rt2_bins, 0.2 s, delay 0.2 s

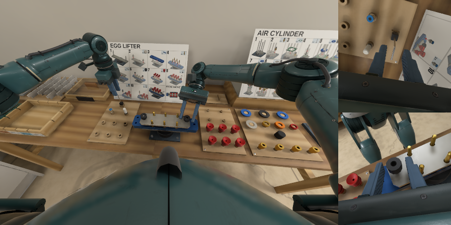R 390 -73 102, -81 30 -51, 34 94 0, 38. L 557 261 107, 0 0 -100, 100 -7 0, 29. Base. Head 0 49. Camera 107 0 455, 66 0 -75, 0 -100 0

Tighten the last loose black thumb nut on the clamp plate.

0 128 128 144 128 124 131 166 128 128 128 128 128 128 189 128 128 128 128 128
